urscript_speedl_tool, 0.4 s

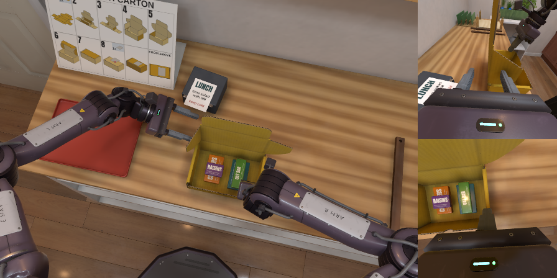R 143 1047 200, 12 94 33, 97 -4 -24, 0. L -52 987 367, 90 38 -21, -23 0 -97, 60. Base. Camera 2023, 0 95 32, 100 0 0

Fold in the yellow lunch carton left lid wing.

speedl(in_tool([0.000, 0.001, 0.001, 0.00, 0.00, 0.00]), a=5) # right
rq_move(255) # right
speedl(in_tool([0.037, 0.002, 0.089, -0.02, 0.01, -0.06]), a=5) # left
rq_move(144) # left
set_base([0.000, 0.000, 0.000])
